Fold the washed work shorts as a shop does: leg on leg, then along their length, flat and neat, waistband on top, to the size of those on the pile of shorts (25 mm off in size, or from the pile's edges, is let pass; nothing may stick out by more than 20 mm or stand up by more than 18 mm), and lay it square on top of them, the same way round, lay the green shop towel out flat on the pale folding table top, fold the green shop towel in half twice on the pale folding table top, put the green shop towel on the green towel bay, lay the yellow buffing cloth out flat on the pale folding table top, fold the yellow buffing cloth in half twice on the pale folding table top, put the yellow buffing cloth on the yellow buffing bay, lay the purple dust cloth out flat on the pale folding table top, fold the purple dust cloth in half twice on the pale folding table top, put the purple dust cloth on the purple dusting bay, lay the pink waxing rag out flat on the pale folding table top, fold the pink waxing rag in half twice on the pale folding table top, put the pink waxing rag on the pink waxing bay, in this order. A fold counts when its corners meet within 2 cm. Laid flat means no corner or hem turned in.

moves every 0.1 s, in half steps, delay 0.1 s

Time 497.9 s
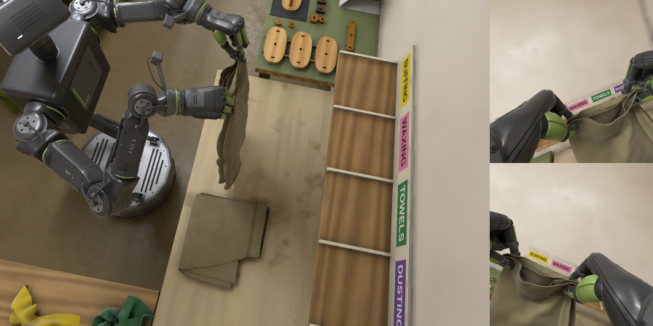C569 R500696362560575527580441485000t515538626i517555626m506545563r489543556l478542551e422729307 L506696396547575453421559515000t515464626i516448626m506455563r490457556l478458551e459733472

hold
hold
hold
hold
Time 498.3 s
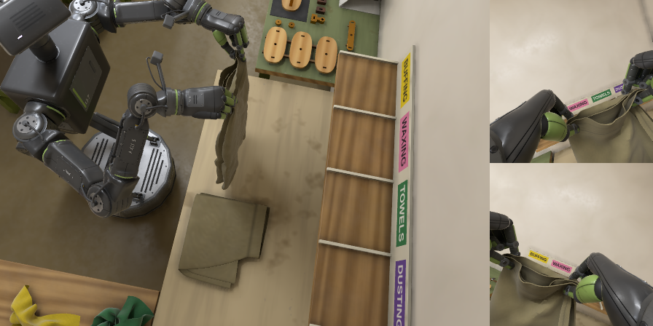C569 R500696362560575527580441485000t515538626i517555626m506545563r489543556l478542551e422729307 L506696396547575453421559515000t515464626i516448626m506455563r490457556l478458551e459733472

hold
hold
hold
hold
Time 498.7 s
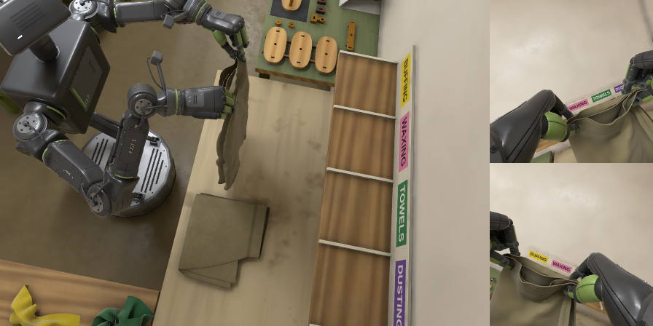C569 R500696362560575527580441485000t515538626i517555626m506545563r489543556l478542551e422729307 L506696396547575453421559515000t515464626i516448626m506455563r490457556l478458551e459733472

hold
hold
hold
hold
hold
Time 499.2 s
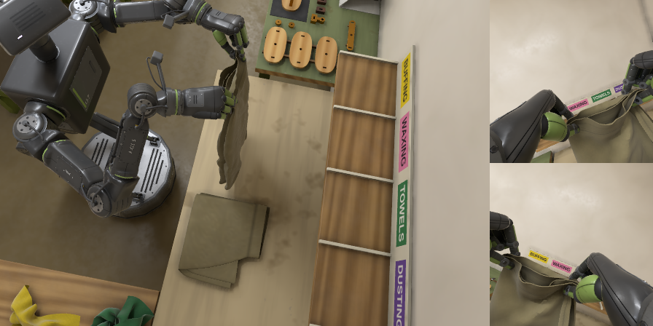C569 R500696362560575527580441485000t515538626i517555626m506545563r489543556l478542551e422729307 L506696396547575453421559515000t515464626i516448626m506455563r490457556l478458551e459733472

hold
hold
hold
hold
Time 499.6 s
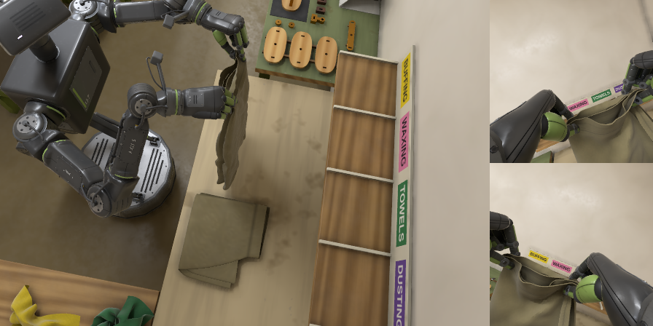C569 R500696362560575527580441485000t515538626i517555626m506545563r489543556l478542551e422729307 L506696396547575453421559515000t515464626i516448626m506455563r490457556l478458551e459733472

hold
hold
hold
hold
hold
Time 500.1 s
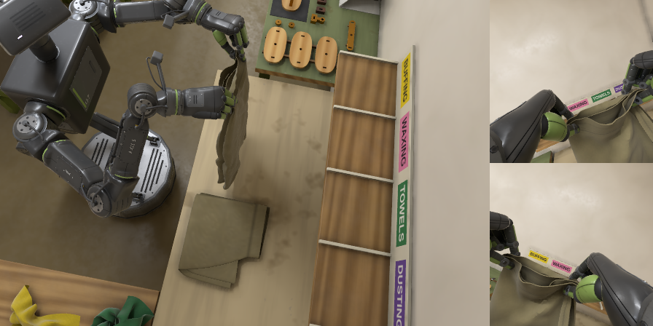C569 R500696362560575527580441485000t515538626i517555626m506545563r489543556l478542551e422729307 L506696396547575453421559515000t515464626i516448626m506455563r490457556l478458551e459733472

hold
hold
hold
hold
hold
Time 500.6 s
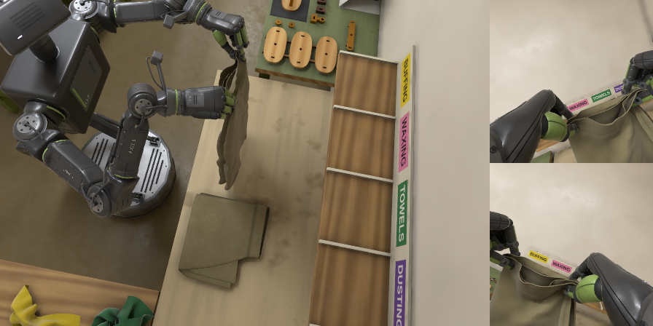C569 R500696362560575527580441485000t515538626i517555626m506545563r489543556l478542551e422729307 L506696396547575453421559515000t515464626i516448626m506455563r490457556l478458551e459733472

hold
hold
hold
hold
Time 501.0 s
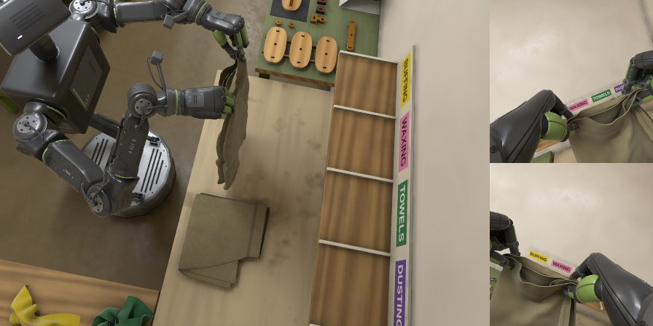C569 R500696362560575527580441485000t515538626i517555626m506545563r489543556l478542551e422729307 L506696396547575453421559515000t515464626i516448626m506455563r490457556l478458551e459733472

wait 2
B502496500
B506487500
B512476501
B517465501
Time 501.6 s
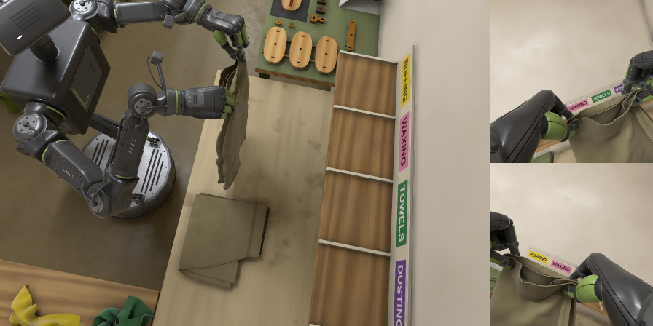C569 R500696362560575527580441486000t515538626i517555626m506545563r489543556l478542551e422729305 L507695396547574453421559514000t515464626i516448626m506455563r490457556l478458551e460733469

B521456500
B525449500
B527444501
B528443501
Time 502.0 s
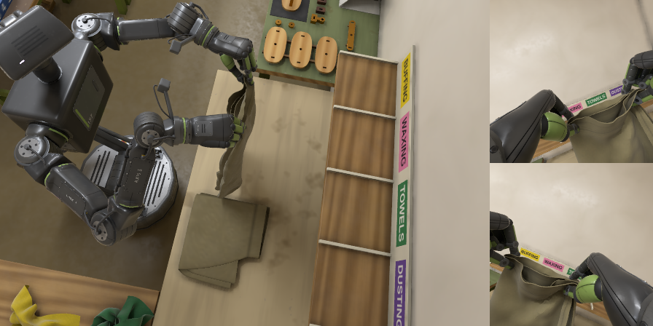C569 R506696341560575527580441485000t515538626i517555626m506545563r489543556l478542551e428729285 L512696375547575453421559515000t515464626i516448626m506455563r490457556l478458551e465733450

B528442501
B526446501
B524450501
R496496504 B521458500
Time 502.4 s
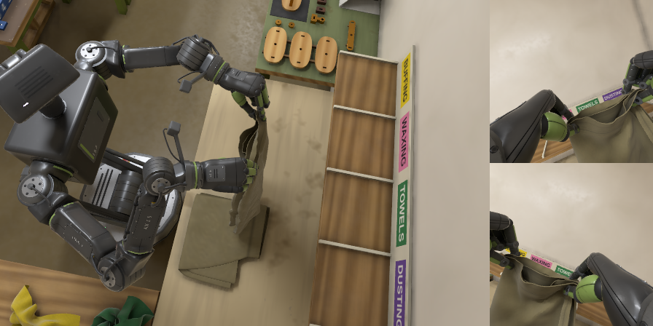C569 R514696315560575527580441486000t515538626i517555626m506545563r489543556l478542551e436729260 L520696349547575454421559514000t515464626i516448626m506455563r490457556l478458551e472733424

B516466500
B511478500
B505489500
hold
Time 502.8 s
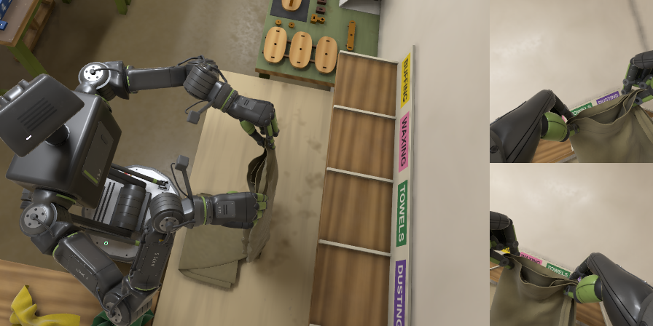C569 R519696298560575528580441486000t515538626i517555626m506545563r489543556l478542551e440728244 L525696332548575454421559514000t515464626i516448626m506455563r490457556l478458551e477733409

hold
hold
hold
hold
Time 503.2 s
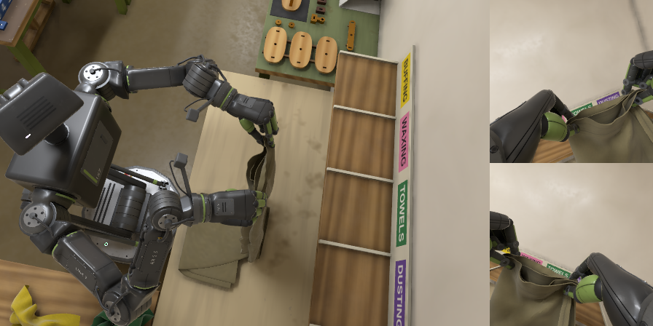C569 R518696300560575527580441486000t515538626i517555626m506545563r489543556l478542551e440729243 L524695334548575453421559514000t515464626i517448626m506455563r490457556l478458551e477733408

hold
hold
hold
hold
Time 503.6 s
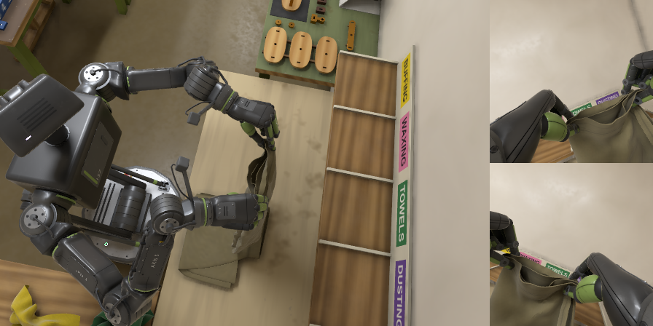C569 R519696298560575527580441486000t515538626i517555626m506545563r489543556l478542551e440729243 L525696332547575454421559514000t515464626i517448626m506455563r490457556l478458551e477733408

hold
R498498500 L498498500
hold
hold
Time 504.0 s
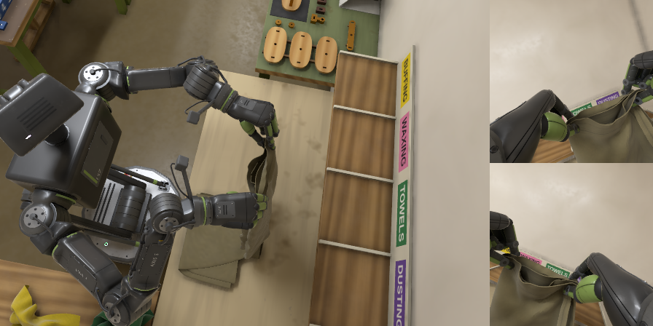C569 R518696299560575527580441486000t515538626i517555626m506545563r489543556l478542551e440729243 L524696333548575453421559514000t515464626i517448626m506455563r490457556l478458551e477733408

hold
hold
hold
hold
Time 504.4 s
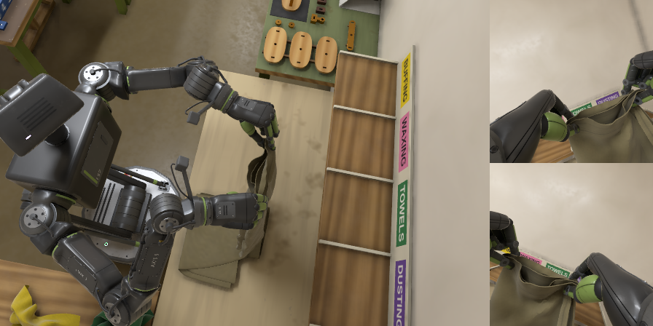C569 R518696299560575527580441486000t515538626i517555626m506545563r489543556l478542551e440729243 L524696333548575453421559514000t515464626i517448626m506455563r490457556l478458551e477733408

hold
hold
hold
hold
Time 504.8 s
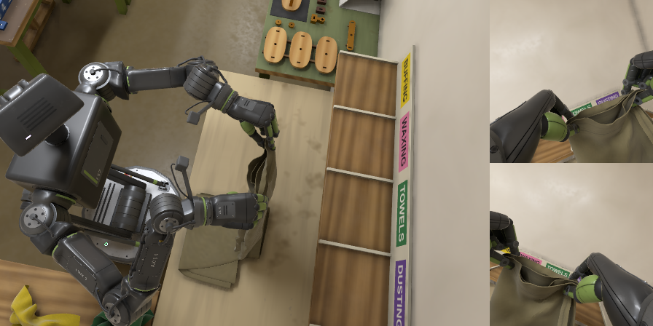C569 R518696299560575527580441486000t515538626i517555626m506545563r489543556l478542551e440729243 L524696333548575453421559514000t515464626i517448626m506455563r490457556l478458551e477733408

hold
hold
hold
hold
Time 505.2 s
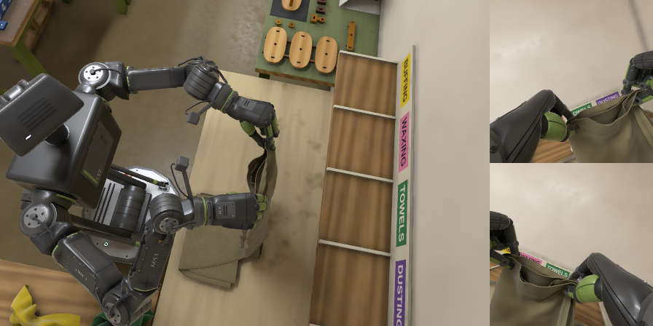C569 R518696299560575527580441486000t515538626i517555626m506545563r489543556l478542551e440729243 L524696333548575453421559514000t515464626i517448626m506455563r490457556l478458551e477733408

hold
hold
hold
hold
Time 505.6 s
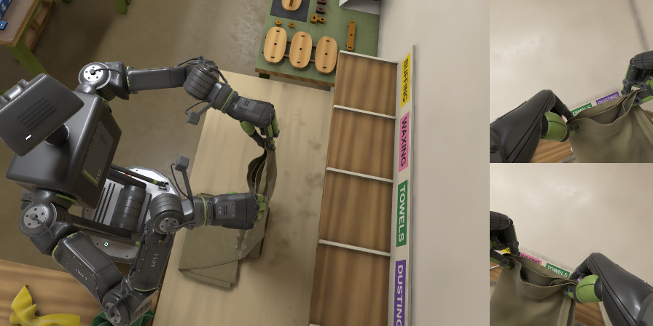C569 R518696299560575527580441486000t515538626i517555626m506545563r489543556l478542551e440729243 L524696333548575453421559514000t515464626i517448626m506455563r490457556l478458551e477733408

hold
hold
hold
hold
